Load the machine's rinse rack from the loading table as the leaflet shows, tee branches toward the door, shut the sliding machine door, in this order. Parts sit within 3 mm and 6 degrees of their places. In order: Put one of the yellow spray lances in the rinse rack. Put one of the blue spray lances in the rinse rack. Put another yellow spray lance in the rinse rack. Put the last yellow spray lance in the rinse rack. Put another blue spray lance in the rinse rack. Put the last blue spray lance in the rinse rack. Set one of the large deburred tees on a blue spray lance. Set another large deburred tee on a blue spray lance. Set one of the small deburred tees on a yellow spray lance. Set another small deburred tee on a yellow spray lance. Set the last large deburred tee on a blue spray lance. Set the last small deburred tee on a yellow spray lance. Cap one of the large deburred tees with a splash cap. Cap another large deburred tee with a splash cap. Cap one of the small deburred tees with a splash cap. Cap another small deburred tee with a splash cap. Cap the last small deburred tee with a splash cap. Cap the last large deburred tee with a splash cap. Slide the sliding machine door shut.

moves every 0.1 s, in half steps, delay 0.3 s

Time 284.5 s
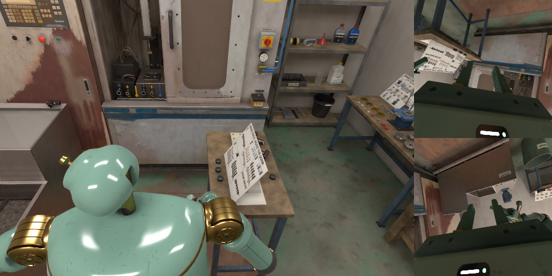C537 R463737421417555511487501401039e555717364 L403737424542554573413501549044e328694339

B488463513
B488461513
B488460514
B488459514
B487458515
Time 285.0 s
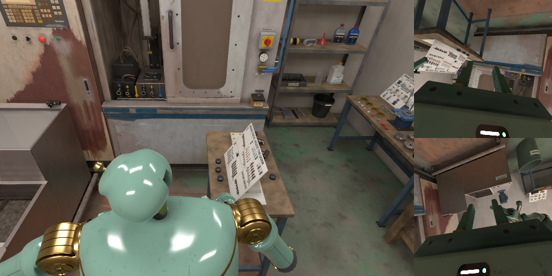C537 R479737419417555508491501400039e573717365 L419737419539554575411501545044e348694330

B487457515
B487456515
B486455515
B486454516
B486453516
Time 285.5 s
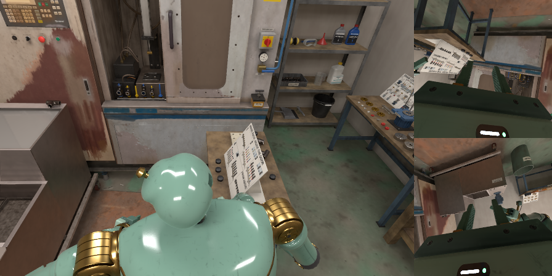C537 R498737417416555503497501400039e595717369 L438737414535554577409501541044e372694321

B486452516
B485452517
B485452517
B485451517
B485450517
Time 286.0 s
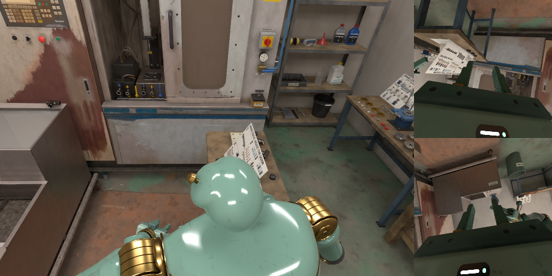C537 R519737416416555498503501400039e619717374 L459737409530554579406501535044e399694313

B485450517
B485450517
B485450517
B485450518
B485450518
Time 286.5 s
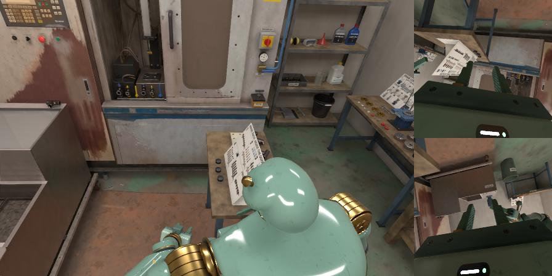C537 R542737416416555493509501400039e644717380 L483737405525554581404501529044e429694306

B485450517
B485450517
B485450517
B485451517
B485451517
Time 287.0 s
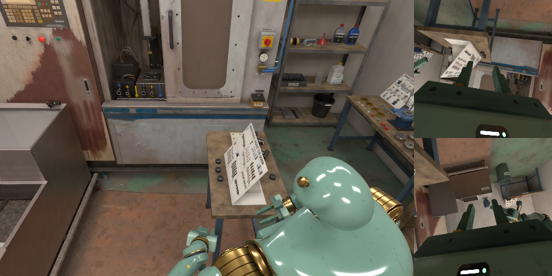C537 R565737418417555487515501401039e669717389 L506737403519554582403501523044e459694300

B486451517
B486452517
B486453516
B486453516
B486454516
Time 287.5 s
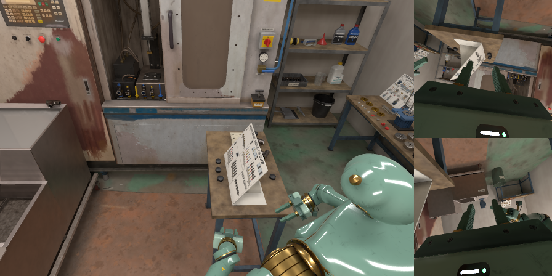C537 R587737421418555482522501402039e693717399 L530737403514554583401501516044e489694297

B486455515
B486456515
B486457515
B487458515
B488459514
